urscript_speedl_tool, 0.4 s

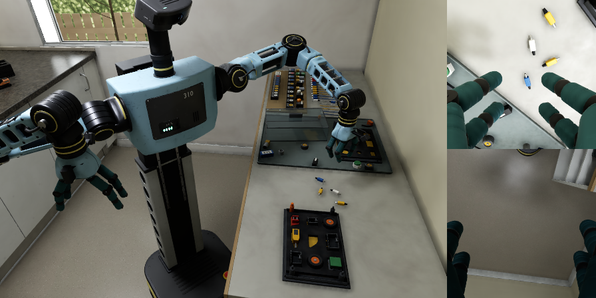R -323 491 522, 0 100 0, 100 0 -1, 112, tips 19 -66 131, 19 66 131, -19 66 131, -19 -66 131. L 395 717 950, 0 100 0, -83 0 -55, 38, tips 18 27 131, 19 -27 131, -19 -27 131, -19 27 131. Base. Camera 881, -3 58 82, 100 5 0

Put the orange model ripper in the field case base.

speedl(in_tool([0.000, 0.000, 0.000, 0.00, 0.00, 0.00]), a=5) # right
rq_move(0) # right
set_thumb([0.000, 0.000, 0.000]) # right
set_index([0.000, 0.000, 0.000]) # right
set_middle([0.000, 0.000, 0.000]) # right
set_ring([0.000, 0.000, 0.000]) # right
speedl(in_tool([-0.080, -0.200, -0.024, -0.01, 0.00, -0.40]), a=5) # left
rq_move(168) # left
set_thumb([0.000, 0.000, 0.000]) # left
set_index([0.000, 0.000, 0.000]) # left
set_middle([0.000, 0.000, 0.000]) # left
set_ring([0.000, 0.000, 0.000]) # left
set_base([0.000, 0.000, 0.000])
